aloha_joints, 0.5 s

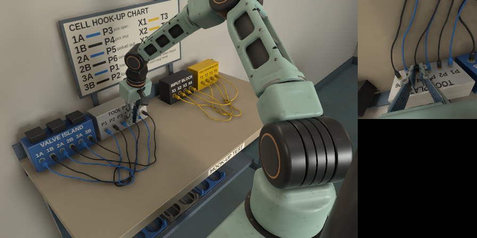R joints 37 57 42 86 -55 37 27, 679 -97 57, 33 -1 -94, 1 100 -1, 13. Torso joints 414. Base. Camera -83 365 620, 61 -56 -55, -69 -72 -4
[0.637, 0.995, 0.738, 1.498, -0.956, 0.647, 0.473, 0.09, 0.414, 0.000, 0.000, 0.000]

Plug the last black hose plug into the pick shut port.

[0.614, 1.028, 0.739, 1.433, -0.951, 0.663, 0.452, 0.00, 0.413, 0.000, 0.000, 0.000]
